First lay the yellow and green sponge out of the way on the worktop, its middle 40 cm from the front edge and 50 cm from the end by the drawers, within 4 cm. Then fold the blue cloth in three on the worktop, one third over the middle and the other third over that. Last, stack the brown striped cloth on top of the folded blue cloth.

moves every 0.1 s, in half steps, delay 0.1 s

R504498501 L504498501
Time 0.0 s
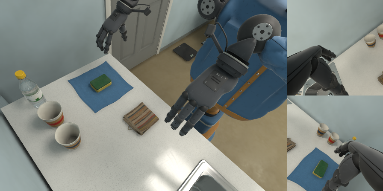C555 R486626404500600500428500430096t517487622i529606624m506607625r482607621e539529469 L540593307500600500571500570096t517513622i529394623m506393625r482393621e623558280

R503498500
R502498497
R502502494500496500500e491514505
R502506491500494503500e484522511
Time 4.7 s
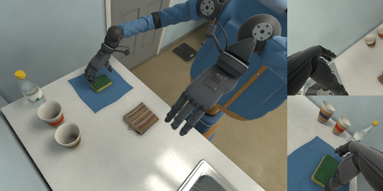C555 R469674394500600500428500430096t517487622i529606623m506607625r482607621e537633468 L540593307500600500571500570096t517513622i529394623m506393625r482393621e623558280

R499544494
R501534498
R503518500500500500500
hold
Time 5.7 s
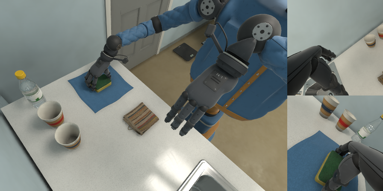C555 R468682393500600501428501431087t517494623i528597625m506598625r483597621e539636466 L540593307500600500571500570096t517513622i529394623m506393625r482393621e623558280

Rt500506500i499495500m500495500r500495500
Rt500506500m500495500
Rt500507500
Rt500508501i500496500m500498500r500495500
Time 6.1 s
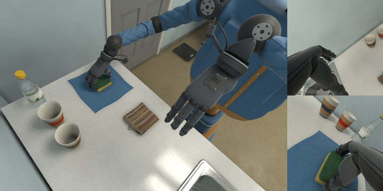C555 R468682393500600501428501431080t517497623i528594624m506594624r483592621e539636466 L540593307500600500571500570096t517513622i529394623m506393625r482393621e623558280

Rt500513502i499492501m500496500r501494500
Rt500516501i499490501m500495500
Rt500514501i499492501
Rt501510500
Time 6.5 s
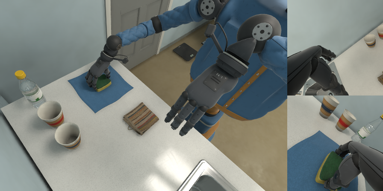C555 R468682393500600501428501431071t516504624i527589625m506592624r484588621e539636466 L540593307500600500571500570096t517513622i529394623m506393625r482393621e623558280

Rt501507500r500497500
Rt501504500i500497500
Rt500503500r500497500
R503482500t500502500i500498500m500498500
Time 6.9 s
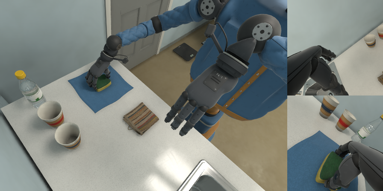C555 R468682393500600501428501431072t517502623i527589625m506592624r484587621e539636466 L540593307500600500571500570096t517513622i529394623m506393625r482393621e623558280

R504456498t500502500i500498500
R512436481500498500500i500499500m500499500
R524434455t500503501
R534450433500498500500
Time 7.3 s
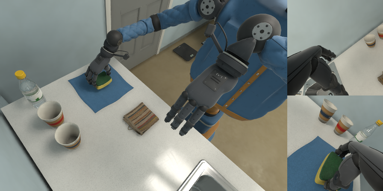C555 R471670387500600501429501430076t516499623i528590625m506592624r484586621e535634465 L540593307500600500571500570096t517513622i529394623m506393625r482393621e623558280

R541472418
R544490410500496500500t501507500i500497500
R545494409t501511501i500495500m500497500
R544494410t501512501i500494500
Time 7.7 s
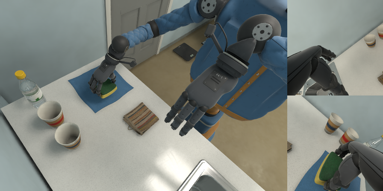C555 R480668367500600501430501429073t517501624i527589625m506592624r484586621e533638452 L540593307500600500571500570096t517513622i529394623m506393625r482393621e623558280

R545494409497498500500t500509501i500496500
R545494409t500505500i500497500m500498500
R545494409500498500500t500503500i500498500m500499500
R542496409500498500500t500502500i500499500
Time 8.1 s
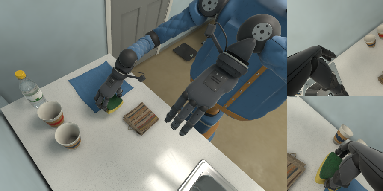C555 R488667349501600500431501428072t517502624i527589625m506591625r484586621e533643436 L540593307500600500571500570096t517513622i529394623m506393625r482393621e623558280

R538498408499498502500
R530498405499498502500t500503500
R522500403m500499500
R506504404500498500500
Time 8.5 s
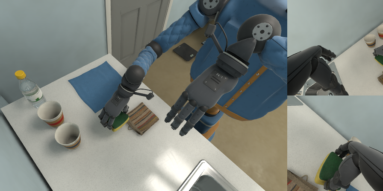C555 R494668328500600500431500427075t517499623i528590624m506591624r484586621e534643417 L540593307500600500571500570096t517513622i529394623m506393625r482393621e623558280

R490506404499496502500
R479508406
R474510406497498500500t500504501i500499500
R475516418
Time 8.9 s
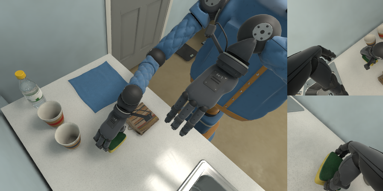C555 R490671304501600500433501426077t516498623i528591624m506592624r484586621e534636397 L540593307500600500571500570096t517513622i529394623m506393625r482393621e623558280

R480522437499498502500
R487532457
R493538477t501507501i500497501
R496538492t501509501i500496501m500498500
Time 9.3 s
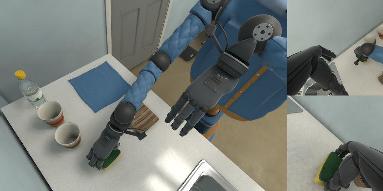C555 R487677296500600501434501425077t516498623i528591624m506592624r484586621e536629385 L540593307500600500571500570096t517513622i529394623m506393625r482393621e623558280

R498536499i500495500
R500524503t500511500i500494500m500497500
R502510504
Rt500508500i500497500m500498500
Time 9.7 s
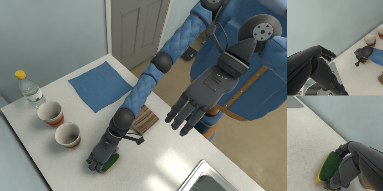C555 R487683295500600500434500425071t517502623i527589625m506591625r484586621e537629384 L541593307500600500571500570096t517513622i529394623m506393625r482393621e623558280

Rt500505500r500498500
R502498501
Rt500504500
Rt500504501i500498500r500498500
Rt500502502i500497501m500506500r499506500
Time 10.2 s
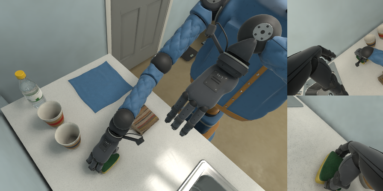C555 R486683295500600500434500425073t517501623i527589624m506591625r484586621e537629384 L540593307500600500571500570096t517513622i529394623m506393625r482393621e623558280

Rt499497500i501506499
Rt499495500i501506499m500506500r499506500
Rt499493499i501506499m500506500r499506499
Rt499495499i501506499m500506499r499506499
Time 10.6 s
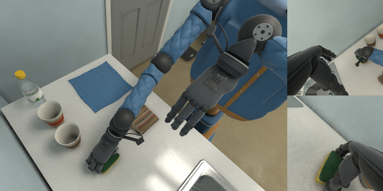C555 R487683295500600500434500425090t515492623i528597624m506599625r483594621e537629384 L540593307500600500571500570096t517513622i529394623m506393625r482393621e623558280

Rt499493498i501506499m500506499r499506499
R503496502t499493498i501506499m500506499r499506499
Rt499494498i501506498m500506499r499506499
Rt499494498i501506498m500506499r499506499
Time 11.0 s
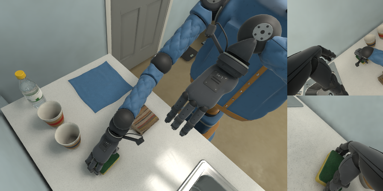C555 R487683295500600500434500425096t515484621i529604622m506606624r483601620e537629384 L540593307500600500571500570096t517513622i529394623m506393625r482393621e623558280

Rm500506498r499506498
Rm500506498r499506498
Ri500502500
hold
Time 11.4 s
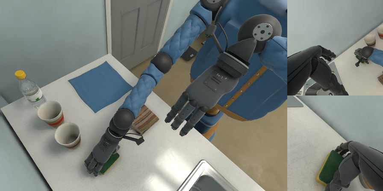C555 R487683295500600500434500425096t514480619i529609621m506613621r482608618e537629384 L540593307500600500571500570096t517513622i529394623m506393625r482393621e623558280

Ri500502500r500502500
Ri500503499m500501501
R502496504i500503499
Ri500504499m500501501r500502500
Ri500503499m500502500
Ri500504498m500503500r500502500
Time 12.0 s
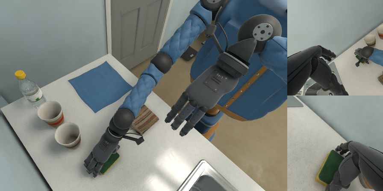C555 R486683296500600500434500425096t514480619i530616619m506616622r481613617e537629384 L540593307500600500571500570096t517513622i529394623m506393625r482393621e623558280

Rr500502500
R503494502i501505497m500505499r500504499
R506480505m500505499r500504499
R510464510r500504499
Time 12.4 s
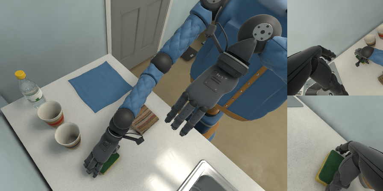C555 R487682296500600500434500425096t514480619i530616619m506622621r481617617e537629385 L540593307500600500571500570096t517513622i529394623m506393625r482393621e623558280

R513456515i501505498r500504499
R515454517
R515460514
R511472511
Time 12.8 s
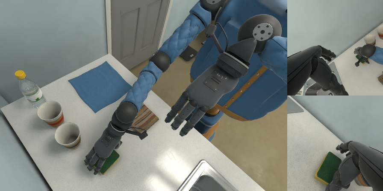C555 R489673299500600500434500425096t514480619i531620617m506623621r481620616e536632389 L540593307500600500571500570096t517513622i529394623m506393625r482393621e623558280

R508484506
hold
hold
hold
hold
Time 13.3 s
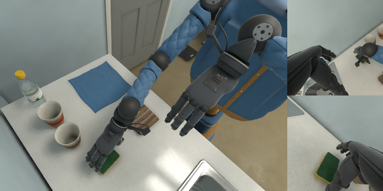C555 R490671299500600500434500425096t514480619i531620616m506623621r481621616e536632390 L540593307500600500571500570096t517513622i529394623m506393625r482393621e623558280

R510494530500492500500t503512505i497475509m500478504r502481505
R515492562500482500500t503518505i497469508m500473503r502475505
R515494589500476500500t502516504i497473506m500477502
R512492603500472500500t501512501i499485501m500489500r501486501
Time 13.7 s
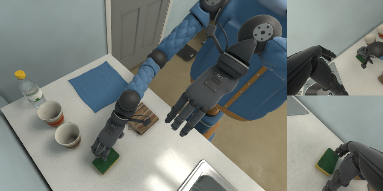C555 R492671311500600500442500418083t517495623i528591625m506598624r483598621e534638402 L540593307500600500571500570096t517513622i529394623m506393625r482393621e623558280

R501496607501468498500t500512500i499488500m500490500r501487500
R484500603501468498500t500510500i499489500m500488500r501487500
R463504598500468500500t500509500i499494500m500488500r501488500
R446506593500468500500t500509500i500495500m500488500r501490500
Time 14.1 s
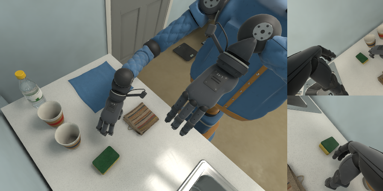C555 R488671333500600500464500407057t517508624i526578625m506584624r484582621e529639424 L540593307500600500571500570096t517513622i529394623m506393625r482393621e623558280

R437508588501470498500t500510500m500495500r500495500
R437510582501470498500t500503500m500495500r500496500
R436508577500472500500t500503500i500499500m500496500
R441508570500474500500t500501500i500498500m500499500
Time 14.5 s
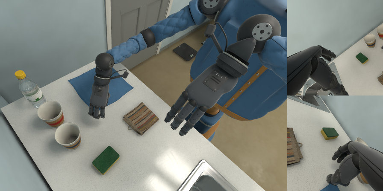C555 R472674353500600500488500401044t517516624i526575625m506576624r485575621e523633434 L540593307500600500571500570096t517513622i529394623m506393625r482393621e623558280

R457506555500480500500t500509499i500494499m500498500
R472502539500486500500t500501500i500499500m500499500
R488498519t500501500i500502500
R499496504
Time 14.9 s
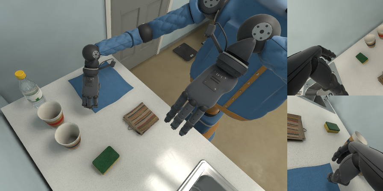C555 R466675360501600500497500400039t517519624i526574625m506575624r485575621e521630435 L540593307500600500571500570096t517513622i529394623m506393625r482393621e623558280

hold
hold
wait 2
R503498500
hold
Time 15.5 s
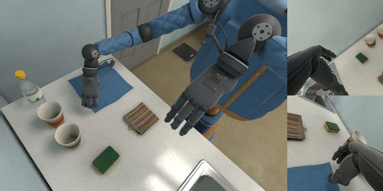C555 R466675360501600500497500400040t517519624i526575625m506575624r485575621e521630435 L540593307500600500571500570096t517513622i529394623m506393625r482393621e623558280

hold
hold
R505514496
R506532495500498503500
R508536496
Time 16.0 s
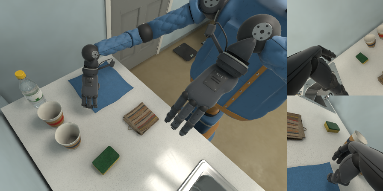C555 R467678359501600500497500400040t517519624i526575625m506575624r485575621e521631434 L540593307500600500571500570096t517513622i529394623m506393625r482393621e623558280

R506528499
R504524501
R504522501
R503512500
